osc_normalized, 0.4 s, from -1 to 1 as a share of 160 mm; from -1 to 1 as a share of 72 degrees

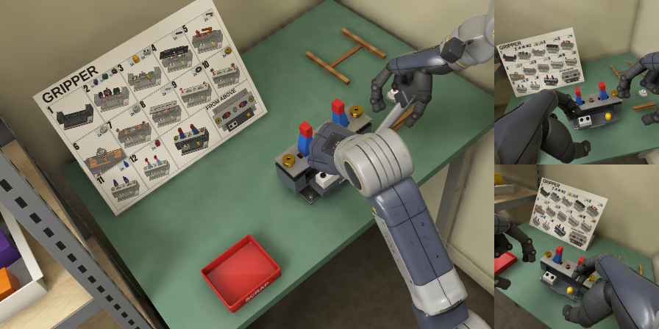R 525 -121 212, 0 42 -91, 100 -1 0, 46, tips 15 17 124, 24 77 125, 6 77 125, -10 40 66, -22 39 59. L 525 -1 214, 0 -42 -91, -100 0 0, 46, tips 15 -16 125, 24 -77 125, 6 -77 125, -10 -40 66, -21 -39 59. Base. Camera 194 439 940, 50 -35 -79, -72 -68 -16

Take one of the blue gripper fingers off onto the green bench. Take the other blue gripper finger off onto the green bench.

[-0.011, -0.012, 0.004, 0.001, -0.001, 0.000, 0.04, 0.000, 0.000, 0.000, 0.000, 0.000, 0.000, 0.000, 0.000, 0.000, 0.000, 0.000, 0.000, 0.000, 0.000, 0.000, -0.011, -0.012, 0.005, 0.001, -0.001, 0.000, 0.04, 0.000, 0.000, 0.000, 0.000, 0.000, 0.000, 0.000, 0.000, 0.000, 0.000, 0.000, 0.000, 0.000, 0.000, 0.000, 0.091, 0.087, -0.022]
